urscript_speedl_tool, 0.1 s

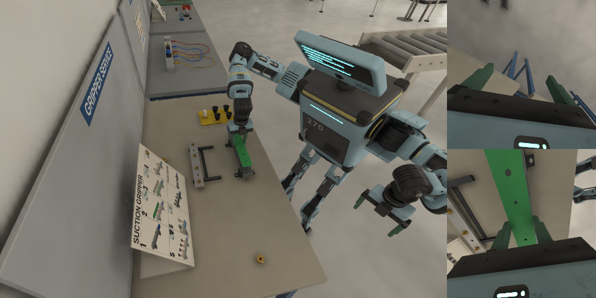R 84 750 810, 0 100 0, 98 0 21, 45. L 511 686 363, 0 100 0, 57 0 -82, 110. Base. Camera 877, 1 70 71, 100 -1 0

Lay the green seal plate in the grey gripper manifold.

speedl(in_tool([-0.003, 0.019, 0.047, 0.00, 0.00, 0.00]), a=5) # right
rq_move(173) # right
speedl(in_tool([0.000, 0.000, 0.000, 0.00, 0.00, 0.00]), a=5) # left
rq_move(0) # left
set_base([0.000, 0.000, 0.00])
